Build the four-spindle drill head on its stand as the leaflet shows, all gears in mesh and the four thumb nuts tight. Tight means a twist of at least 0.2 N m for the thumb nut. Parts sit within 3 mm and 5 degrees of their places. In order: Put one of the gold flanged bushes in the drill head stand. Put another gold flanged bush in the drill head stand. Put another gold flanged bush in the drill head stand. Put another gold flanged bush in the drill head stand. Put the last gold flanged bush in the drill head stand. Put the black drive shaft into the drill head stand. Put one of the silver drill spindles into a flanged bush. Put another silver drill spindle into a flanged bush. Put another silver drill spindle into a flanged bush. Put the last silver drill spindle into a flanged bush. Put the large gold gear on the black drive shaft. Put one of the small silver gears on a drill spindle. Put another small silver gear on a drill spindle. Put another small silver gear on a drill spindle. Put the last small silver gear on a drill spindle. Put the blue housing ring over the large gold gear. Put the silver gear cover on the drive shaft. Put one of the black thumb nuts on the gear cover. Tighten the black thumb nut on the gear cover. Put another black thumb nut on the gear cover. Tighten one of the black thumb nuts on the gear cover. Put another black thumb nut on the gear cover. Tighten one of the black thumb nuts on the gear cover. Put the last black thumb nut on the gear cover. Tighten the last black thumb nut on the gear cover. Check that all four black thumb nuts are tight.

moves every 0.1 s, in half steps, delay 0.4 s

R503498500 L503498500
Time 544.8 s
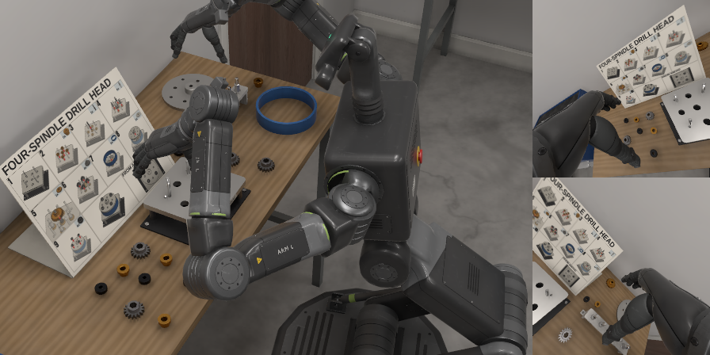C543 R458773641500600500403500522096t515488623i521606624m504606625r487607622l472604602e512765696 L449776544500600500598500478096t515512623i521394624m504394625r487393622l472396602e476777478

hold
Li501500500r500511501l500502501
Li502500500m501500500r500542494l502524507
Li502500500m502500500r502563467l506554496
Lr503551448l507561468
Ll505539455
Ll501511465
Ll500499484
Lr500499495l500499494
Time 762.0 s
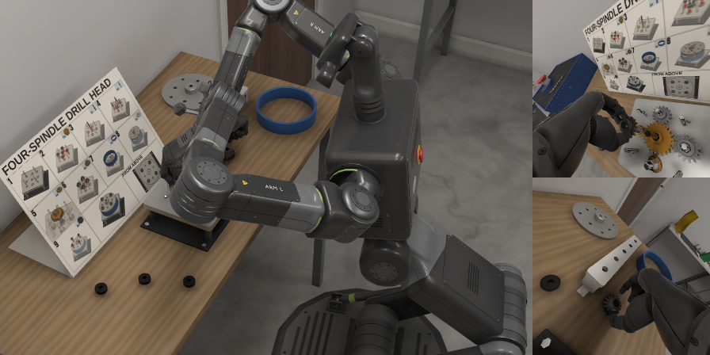C543 R471841638500600500524500597027t515517625i515576625m506544574r490540566l479539559e499752669 L449812578500600499595500532018t514471624i523437625m506438625r490457556l478458551e469754508

Rr500500501l500500501
Rm500500502
hold
hold
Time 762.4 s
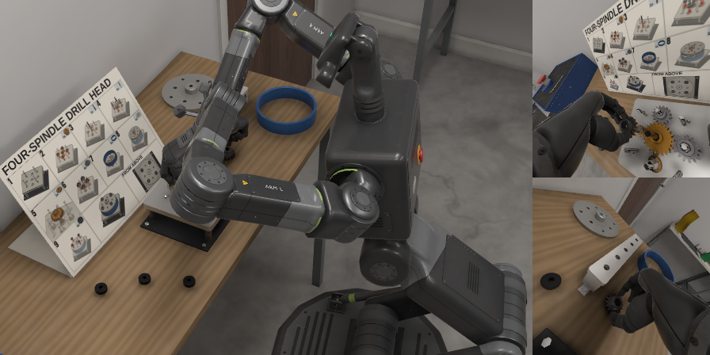C543 R471842638500600500523500597019t515522624i516569624m506543573r490540565l479539559e498753669 L449812578500600499595500532018t514471624i523437625m506438625r490457556l478458551e469754508

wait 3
L503498500
L500502500500498500500
L500504500
L500506500
L503506500498500501500
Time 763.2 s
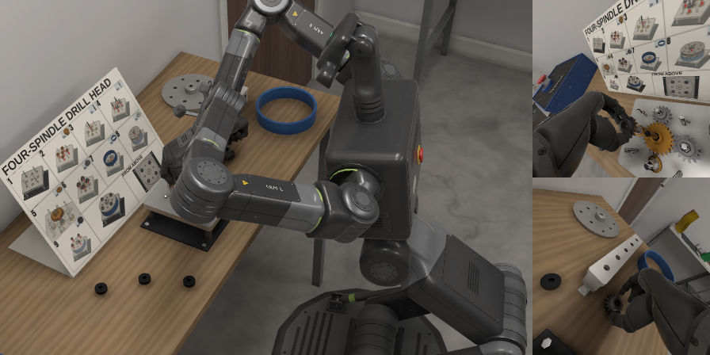C543 R471842638500600500523500597023t515520624i515573625m506543574r490540566l479539560e499753669 L449812578500600499595500532018t514471624i523437625m506438625r490457556l478458551e469754508

L503506500
L501508502
L500508500
L503508500
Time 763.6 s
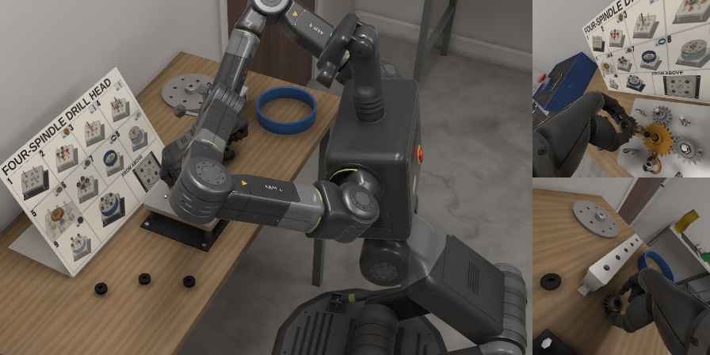C543 R471842638500600500523500597023t515520624i515573625m506543574r490540566l479539560e499753669 L449813578501600499594500533018t514471624i523437625m506438625r490457556l478458551e469754508

L503508500
L503508500500498500500
L503508500
L503508500
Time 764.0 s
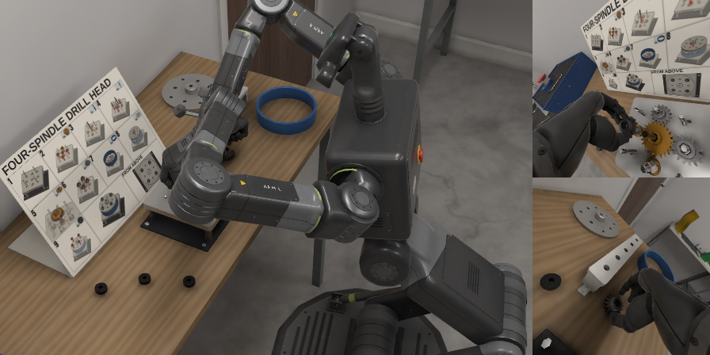C543 R471842638500600500523500597023t515520624i515573625m506543574r490540566l479539560e499753669 L449815578500600499594500533018t514471624i523437625m506438625r490457556l478458551e468755509

L503510500
L503508500
L503508500500498500500
L503508500500496500500
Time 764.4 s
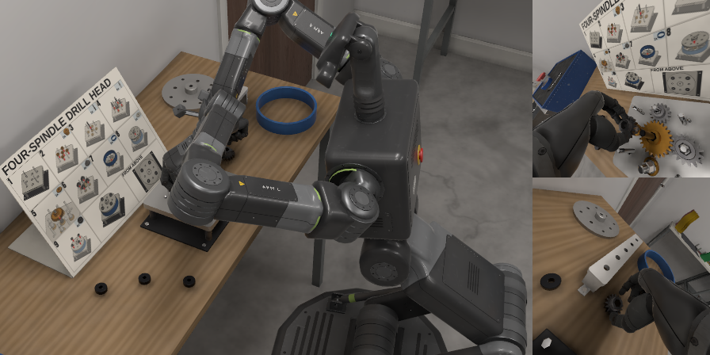C543 R471842638500600500523500597023t515520624i515573625m506543574r490540566l479539560e499753669 L449818578500600499594500534018t514471624i523437625m506438625r490457556l478458551e468756509

L503508500500496500500
L503504500e501498504
Re500498494 L503504500e501498502
L502504499e500502503
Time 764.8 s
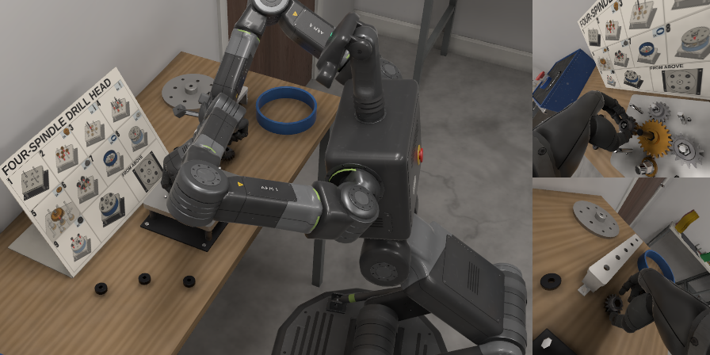C543 R471842638500600500523500597023t515520624i515573625m506543574r490540566l479539560e499753669 L449820578500600499594500535018t514471624i523437625m506438625r490457556l478458551e467758509

L502504499t503482495m500507497
L502506499
L503508500
hold
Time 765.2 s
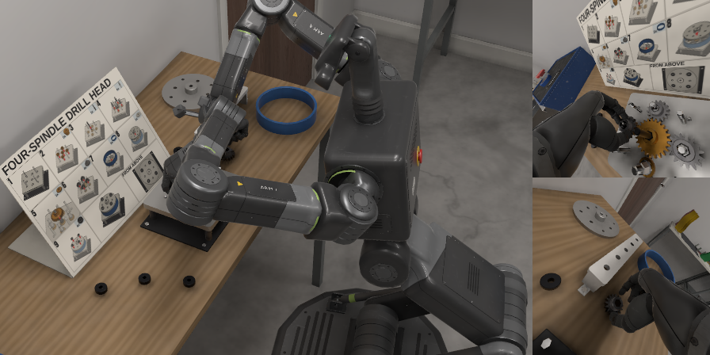C543 R470842638500600500524500597023t515520624i515573625m506543574r490540566l479539560e499753669 L449822578500600499593500536018t514471624i523437625m506438625r490457556l478458551e467758510

L503500500
hold
hold
Rt500502500
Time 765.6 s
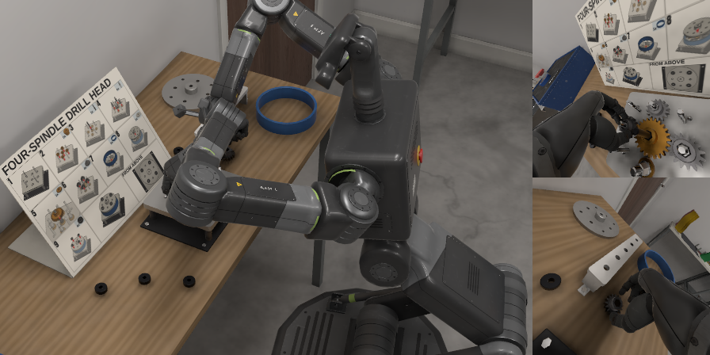C543 R471842638500600500523500597023t515520624i515573625m506543574r490540566l479539560e499752668 L449823577500600499593500536018t515471624i523437625m506438625r490457556l478458551e466759510

R500498500t500504500i500496500
R500500500
R502502499
R503502500t500503500r500500499
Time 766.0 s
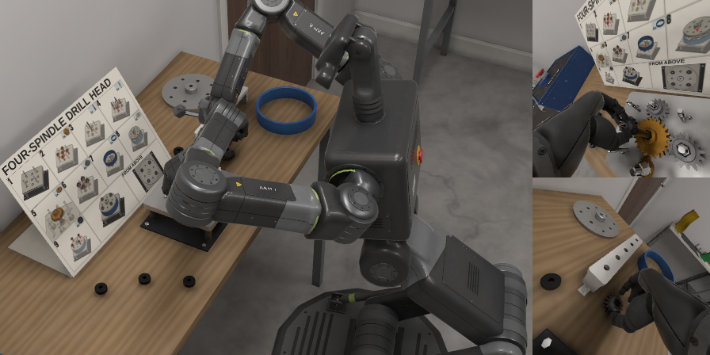C543 R471842638500600500523500597023t515521624i515573625m506543574r490540566l479539560e499752668 L449824577500600499593500536018t515471624i523437625m506438625r490457556l478458551e466759510

Rt500508499i500494499m500500498r500500498l500500498
Rt500501500i499500500m500501500r499500500l500500499
Rt500504499i500496499m500500499r500500499
Rt501507498i501493498m500500497r500500497l500501498
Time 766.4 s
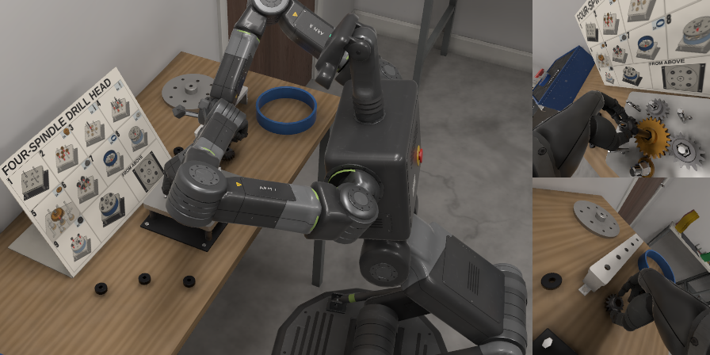C543 R470842638500600500523500597017t515524624i516570625m506543574r490540566l479539560e499753668 L449824577500600499593500536018t515471624i523437625m506438625r490457556l478458551e466759510

Rt501510498i501490498l501500497
Rm500500497r500500497l501500497
Rm500500497r500500497l500500498
Rt500509498i501491498m500500497l500500498
Rt500510498i501490498m500500497r500500497l500500498
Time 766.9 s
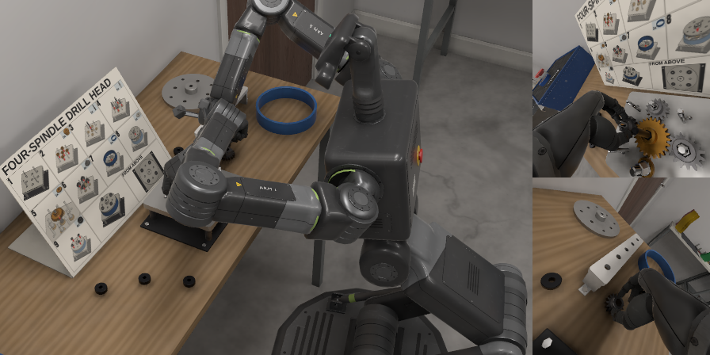C543 R470843638500600500523500597011t515529624i516567624m506543572r490540564l479539558e498753668 L449824577500600499593500536018t515471624i523437625m506438625r490457556l478458551e466759510

Rm500500497l500501498
Rm500500497r500501497l500501498
hold
Rt501510497m500501498l500501498
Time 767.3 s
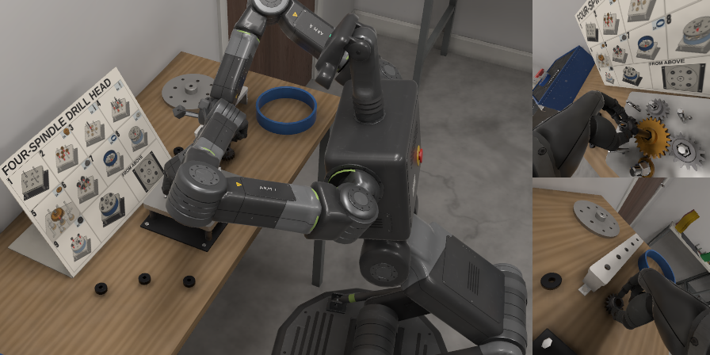C543 R470842638500600500523500597010t515529624i515566625m506544568r490540560l479539555e498753668 L449824577500600499593500536018t515471624i523437625m506438625r490457556l478458551e466759510

hold
Rr500501499l500501499
hold
L501500502t501485496i499509498m500506498
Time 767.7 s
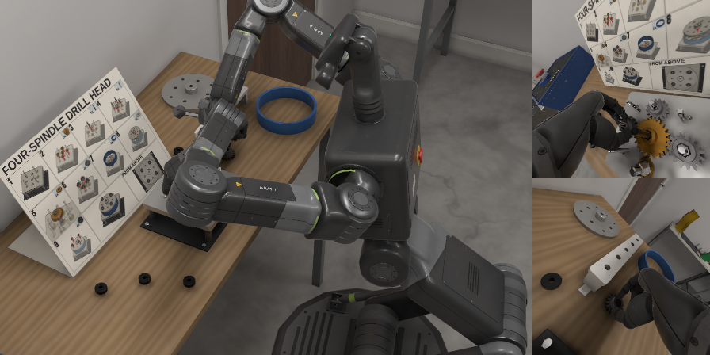C543 R470842638500600500523500597010t515530624i515566625m506544564r490541557l479541552e499753668 L449824577500600499593500536018t515471624i523437625m506438625r490457556l478458551e466759510

Rm500501499r499502499 Lt500494499i500503499m500502499
Lt500501500i500499500m500499500
L503498500t500501500m500499500
Lt500502500i499498500m500498500
Lt501502500i500498500m500498500
Lt501504500i500495500m500494500r500500501l500500501
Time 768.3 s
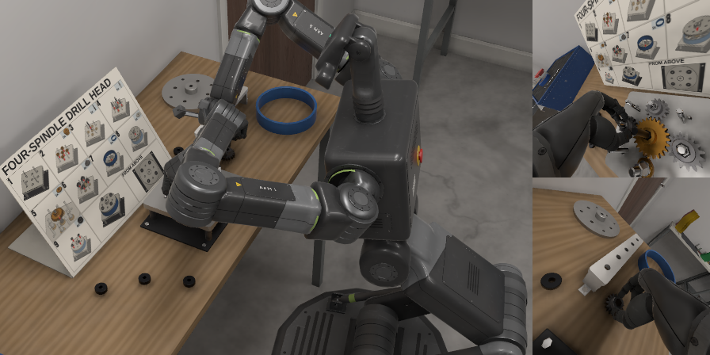C543 R470842638500600500523500597011t515530624i515566625m506545563r490543556l478542551e498753668 L449824578500600499593500536020t515472625i524437625m506438625r490457556l478458551e466759510

Lr500501502l500502504
Lt500502500r500502506l500501503
Lr500501504l500501504
hold
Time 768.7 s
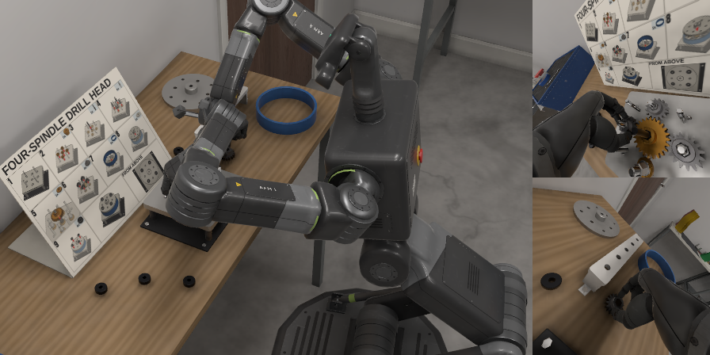C543 R470842638500600500523500597011t515530624i515566625m506545562r490543556l478542551e498753668 L449824578500600499593500536025t515474625i523434625m506435625r490457556l478458551e466759510

Lr500502503l501502504
Lr500502504
Ll501501503
hold
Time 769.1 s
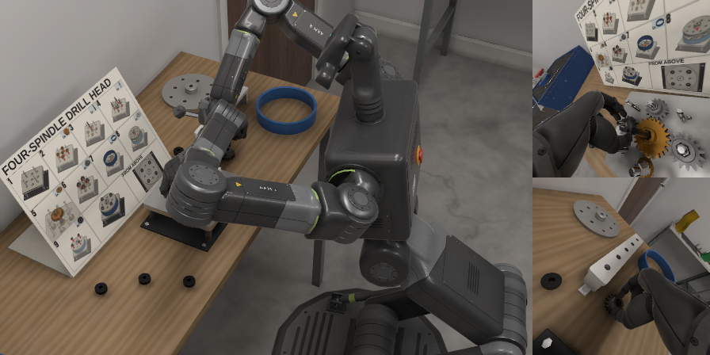C543 R470842638500600500523500597011t515530624i515566625m506545562r490543556l478542551e498753668 L449824578500600499593500536032t515477625i523430626m506430625r490459561l478459555e466759510

Rt500508498i501492498 Lr500499501
Rt500503499i500497499 Lr500499501
Rt500499500i500501500
Rt500499500i500501500
Rt500499500i500501500
